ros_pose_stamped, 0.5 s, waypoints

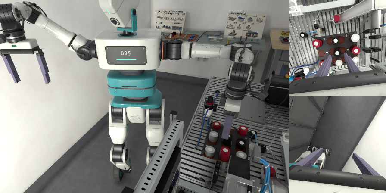R 386 -355 363, 0 0 -100, 0 -100 0, 128. L 425 450 167, 0 0 -100, 95 -32 0, 53. Base. Camera 1064 218 716, -84 -12 -52, -12 99 -4
right_pose: {position: {x: 0.3859, y: -0.3555, z: 0.3629}, orientation: {x: -1.000, y: 0.000, z: 0.000, w: 0.000}}
right_gripper: {position: 0.1280}
left_pose: {position: {x: 0.4250, y: 0.4503, z: 0.1670}, orientation: {x: 0.812, y: 0.583, z: -0.001, w: 0.002}}
left_gripper: {position: 0.0528}
base: {forward: 0.0000, left: 0.0000, turn_left: 0.000}

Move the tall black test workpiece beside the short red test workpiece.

right_pose: {position: {x: 0.3855, y: -0.3560, z: 0.3621}, orientation: {x: -1.000, y: 0.000, z: 0.000, w: 0.000}}
left_pose: {position: {x: 0.4297, y: 0.4628, z: 0.1655}, orientation: {x: 0.812, y: 0.583, z: -0.001, w: 0.002}}
base: {forward: -0.0004, left: 0.0000, turn_left: 0.001}
